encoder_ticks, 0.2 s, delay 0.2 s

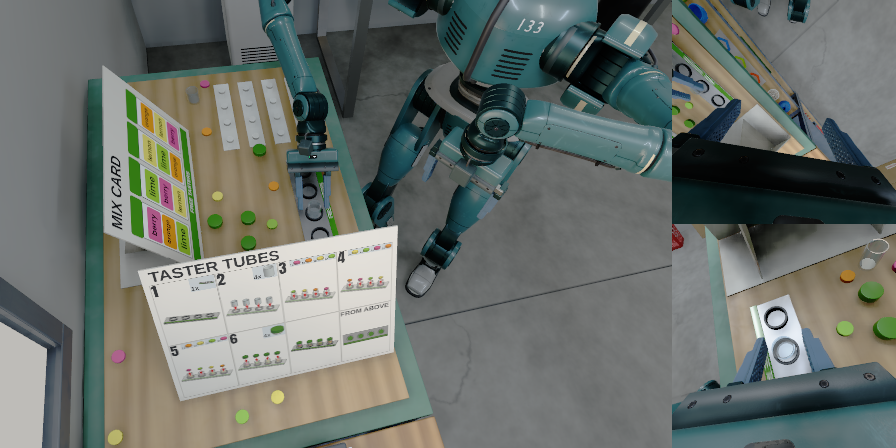R joints 69 55 -98 112 -136 30 34, 483 -123 65, 50 51 -70, 71 -70 0, 47. L joints 115 39 -102 113 -71 86 -109, 396 129 265, 0 0 -100, 0 100 0, 110. Torso joints 429. Base. Camera 936 207 945, -44 -25 -86, -63 78 9
2832,2669,930,3327,495,2386,2433,47,3355,2487,884,3331,1242,3027,813,110,429,0,0,2048

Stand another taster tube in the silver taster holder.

2950,2553,926,3164,687,2518,2411,47,3355,2487,884,3331,1242,3027,813,110,429,0,0,2048
